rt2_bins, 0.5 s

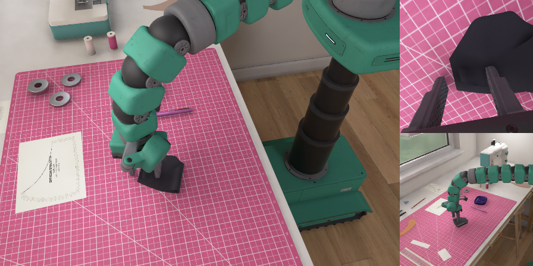R 699 336 874, 0 0 -100, -96 29 0, 48. Camera 682 810 1557, -15 -63 -77, -98 22 1

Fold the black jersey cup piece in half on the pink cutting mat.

0 128 127 138 128 128 128 144
